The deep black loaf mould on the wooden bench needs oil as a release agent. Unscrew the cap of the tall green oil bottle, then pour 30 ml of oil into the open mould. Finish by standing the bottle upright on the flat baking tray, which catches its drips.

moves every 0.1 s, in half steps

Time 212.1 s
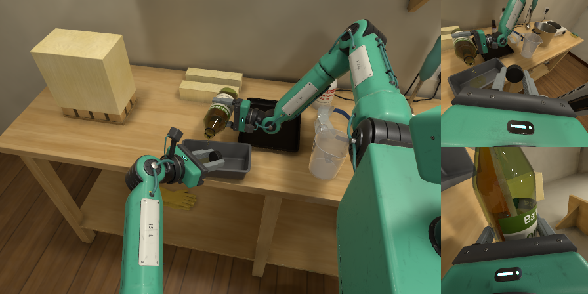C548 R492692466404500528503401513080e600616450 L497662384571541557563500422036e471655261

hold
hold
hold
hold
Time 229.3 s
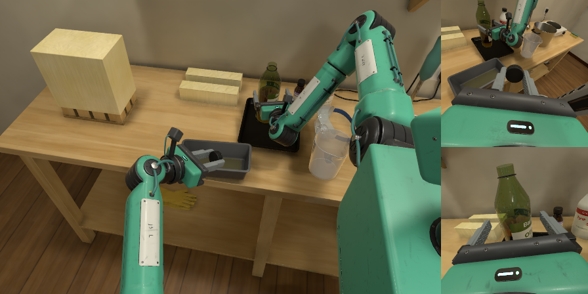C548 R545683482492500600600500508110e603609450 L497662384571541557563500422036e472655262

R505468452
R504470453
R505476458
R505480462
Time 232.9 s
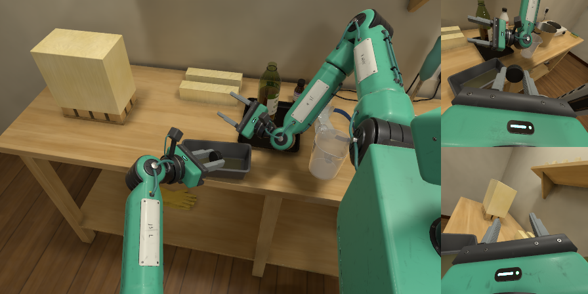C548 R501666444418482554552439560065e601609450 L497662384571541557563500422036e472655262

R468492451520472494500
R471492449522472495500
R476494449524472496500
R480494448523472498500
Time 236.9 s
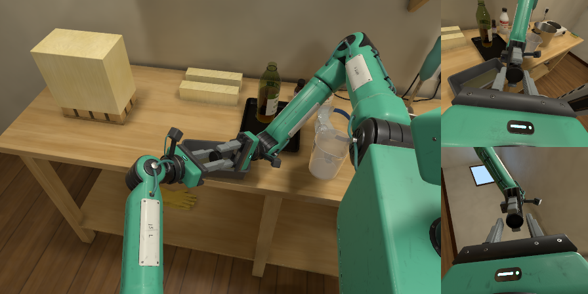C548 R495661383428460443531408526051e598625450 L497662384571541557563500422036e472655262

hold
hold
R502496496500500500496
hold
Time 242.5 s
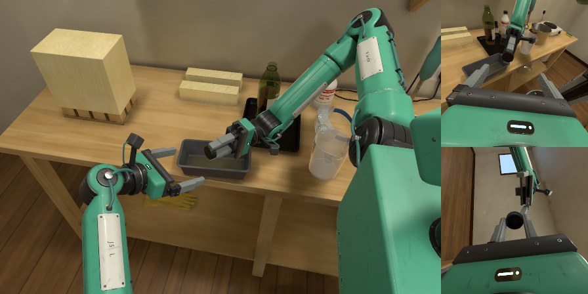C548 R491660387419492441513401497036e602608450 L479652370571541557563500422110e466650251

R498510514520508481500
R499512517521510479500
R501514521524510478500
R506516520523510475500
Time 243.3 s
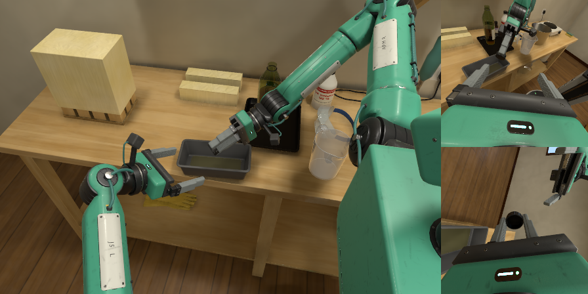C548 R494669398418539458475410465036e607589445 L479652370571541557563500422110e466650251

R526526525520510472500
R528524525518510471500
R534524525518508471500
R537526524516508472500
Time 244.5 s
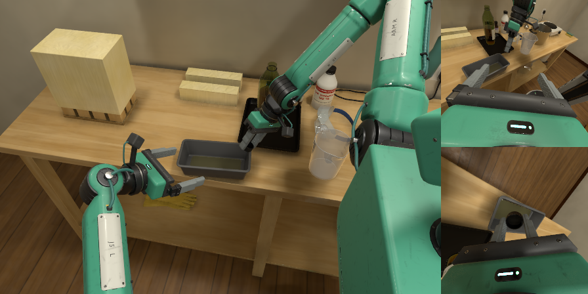C548 R521685415459591490423460450036e604565434 L480652370571541557563500422110e466650251

R554516512508504473500
R553516510508504473500
R553516510506504474500
R553518510505502476500e470490497
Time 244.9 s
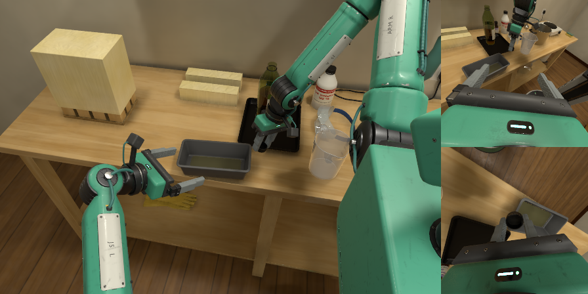C548 R532689417478597496416479451036e599561432 L479652370571541557563500422110e466650251

R550520511505502476500
R545524508504502478500
R541530506505502480500
R538536505503502484500
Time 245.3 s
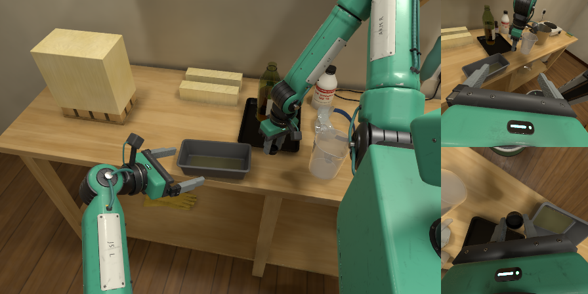C548 R542695420494600499413494451036e594561433 L479652370571541557563500422110e466650251

R531540504502502487500
R523542502502502492500
R515542501503500495500
R512540497
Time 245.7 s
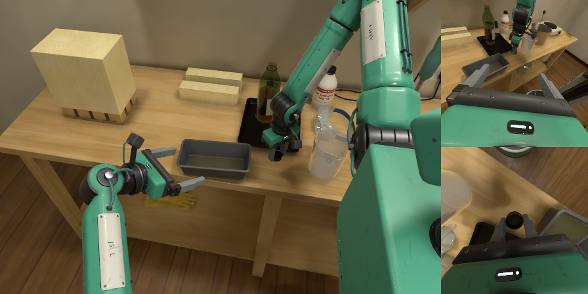C548 R546705421500600500412500452036e591569439 L479652370571541557563500422110e466650251

R512538494
R512532494
R509528495
R504516495500500500500
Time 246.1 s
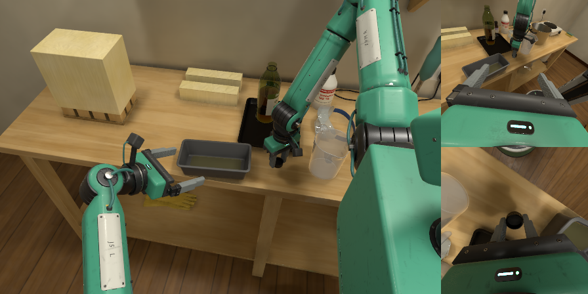C548 R548713420500600500412500452036e592578443 L479652370571541557563500422110e466650251

hold
hold
hold
R502500496
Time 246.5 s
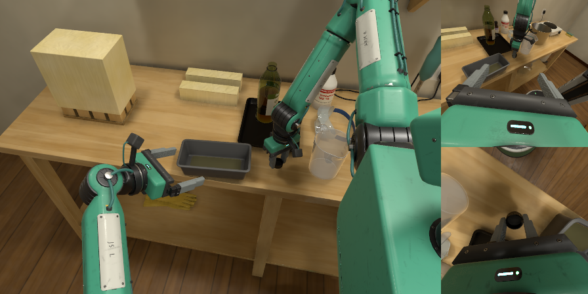C548 R548713420500600500412500452036e592579444 L479652370571541557563500422110e466650251

R504502497
R503506499
R502510496
R502514496
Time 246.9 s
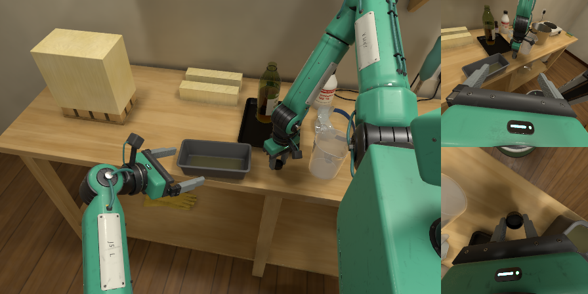C548 R548715420500600500412500452036e592581444 L479652370571541557563500422110e466650251

R501516498
R501518498
R504518497
R504516497
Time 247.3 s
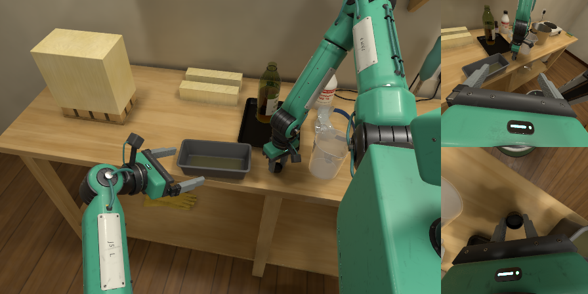C548 R548719420500600500412500452036e593586446 L479652370571541557563500422110e466650251

R501516498
R501514498
R501512498
R501506498
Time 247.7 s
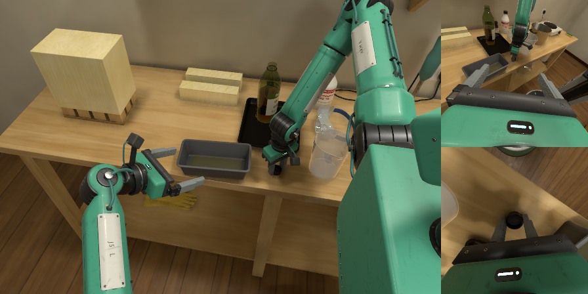C548 R548723420500600500412500452036e594591448 L479652370571541557563500422110e466650251

R502504496
hold
hold
R502500496500500500527
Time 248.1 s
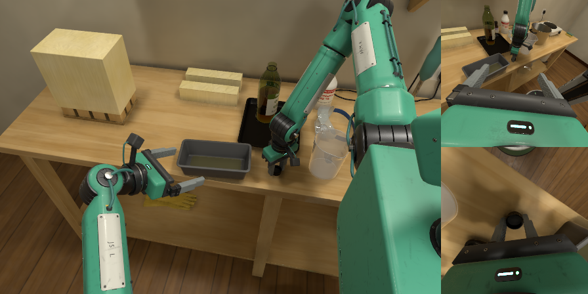C548 R548723420500600500412501452038e594592448 L479652370571541557563500422110e466650251

hold
hold
hold
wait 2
R503494499
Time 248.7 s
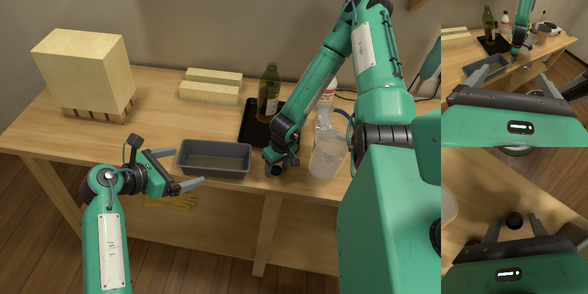C548 R548723420500600500412500452063e594592448 L479652370571541557563500422110e466650251

R503490499
R502484496
R500474496
R499466497
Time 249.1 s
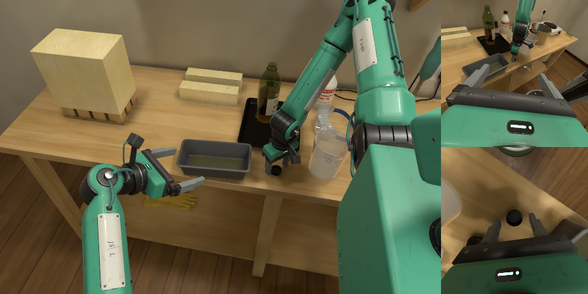C548 R548719420500600500412500452063e593588447 L479652370571541557563500422110e466650251

R497460496e485454486
R495454496e486448482
R494450495
R493448492
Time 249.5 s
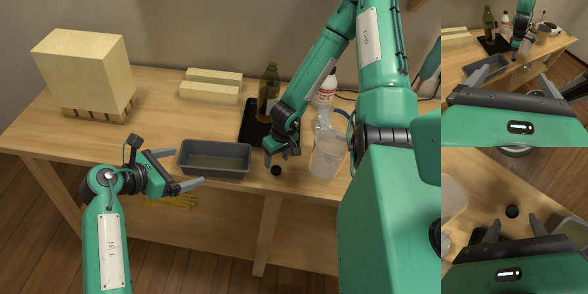C548 R546709419500600500412501452063e591577443 L479652370571541557563500422110e466650251

R489446490
R483448490500500500514
R479448488
R477452487500500500522
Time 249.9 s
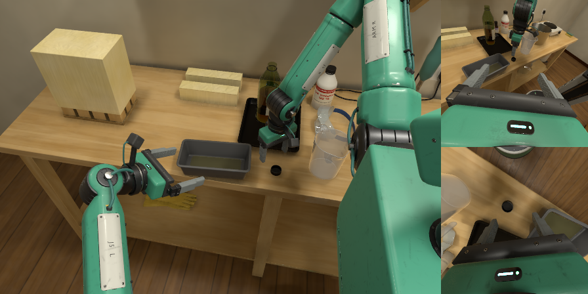C548 R542697417500600501412501452088e591566437 L479652370571541557563500422110e466650251

R476456484
R475460483500500500516e494482488
R472462484e493486492
R470468484e494498499
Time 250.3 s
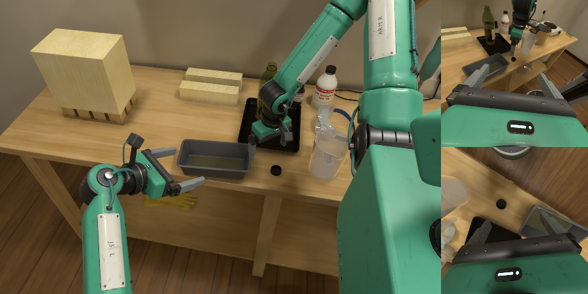C548 R535689414501600501412501452110e590561434 L479652370571541557563500422110e466650251

R471474486e495502502
R475478488e492502503
R479482488e491504505
R484486488e493504506
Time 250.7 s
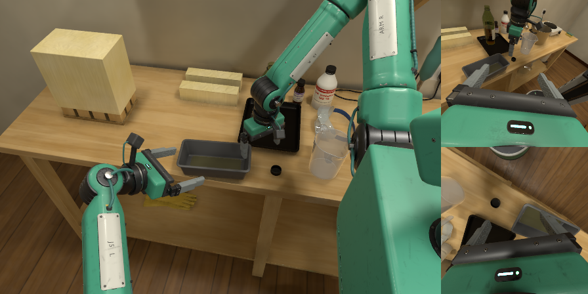C548 R530684412501600501412501452110e589561434 L479652370571541557563500422110e466650251

R489490490e494504504
Re496504503
R499496497
hold
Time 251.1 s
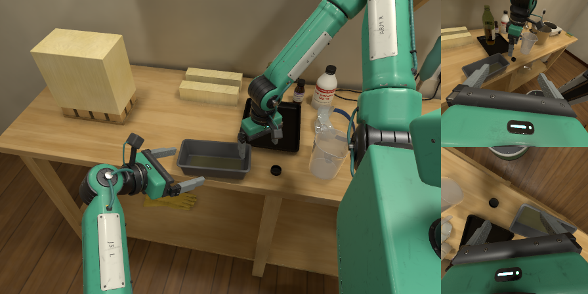C548 R528684411501600501412501452110e588561434 L479652370571541557563500422110e466650251

hold
hold
hold
hold
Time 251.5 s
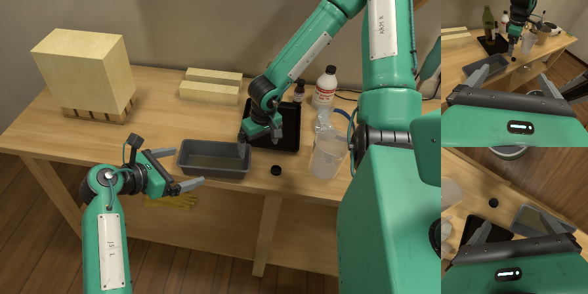C548 R528684411500600501412501452110e588561434 L479652370571541557563500422110e466650251

hold
hold
hold
hold
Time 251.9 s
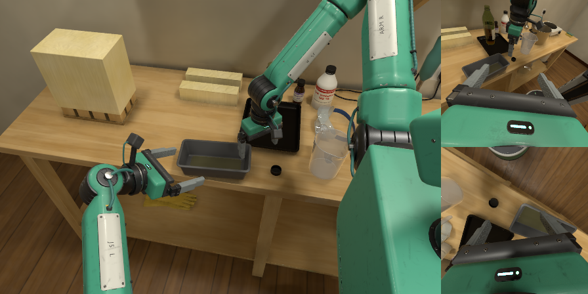C548 R528684411500600501412501452110e588561434 L479652370571541557563500422110e466650251

done
